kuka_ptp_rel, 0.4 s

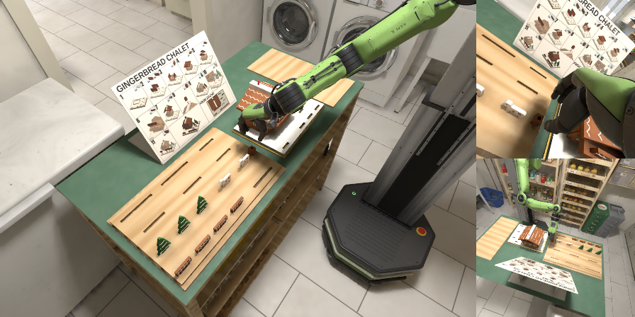R joints 13 38 86 -95 81, 457 -514 115, 0 0 -100, 2 -100 0, 44, tips 15 17 125, 24 76 125, 6 76 125, -10 40 66. Torso joints 850. Base. Camera 1012 -126 836, -48 -39 -78, -62 78 -1

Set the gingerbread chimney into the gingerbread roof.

GRIP(43.4)
SET_torso({t1 -37.3})
